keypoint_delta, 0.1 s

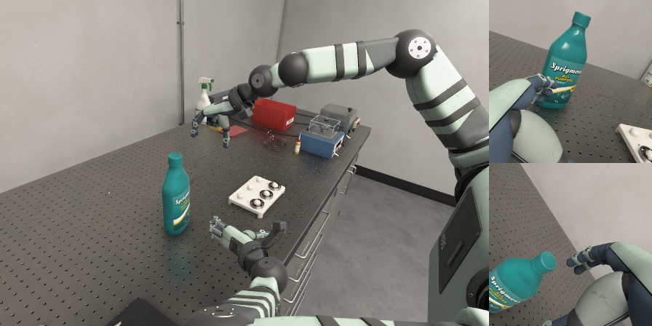R -60 297 658, -13 99 5, -93 -14 33, 75, tips 13 -4 104, 20 83 105, 5 84 105, -8 34 55. L 40 479 547, 25 33 91, 96 1 -27, 81, tips 13 31 89, 18 -110 90, 3 -111 91, -11 -111 88. Camera 620, 5 48 88, 100 -9 0

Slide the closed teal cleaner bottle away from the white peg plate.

R511495497505500497496500500t500500500i500501500m500500500r500500500 L500500500499500500499500500t500500500i500500500m500500500r500500500
